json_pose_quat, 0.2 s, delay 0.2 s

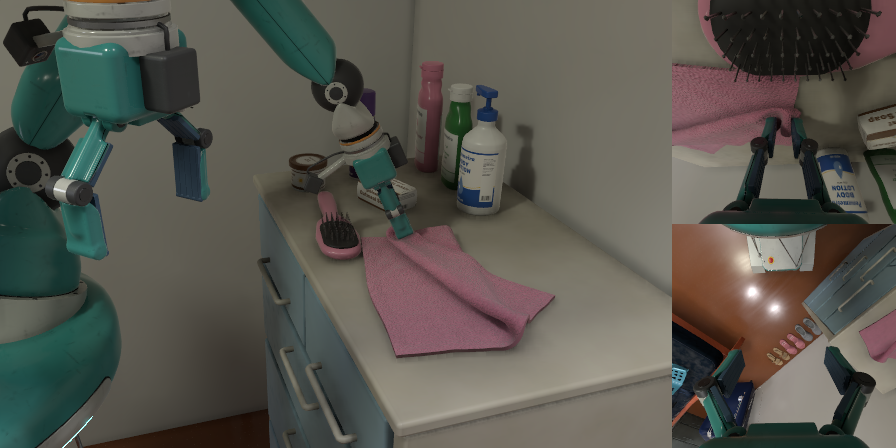R 418 7 1095, 0 0 -100, 0 100 0, 96. L 406 546 867, 35 22 -91, -52 85 0, 19. Camera 739 -321 1304, -41 81 -43, 89 46 1
{"right": {"position": [0.418, 0.007, 1.095], "rotation": [0.001, 0.000, -1.000, 0.000], "gripper": 0.096}, "left": {"position": [0.406, 0.546, 0.867], "rotation": [0.205, -0.266, 0.940, 0.059], "gripper": 0.019}}

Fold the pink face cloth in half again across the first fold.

{"left": {"position": [0.410, 0.545, 0.877], "gripper": 0.023}}
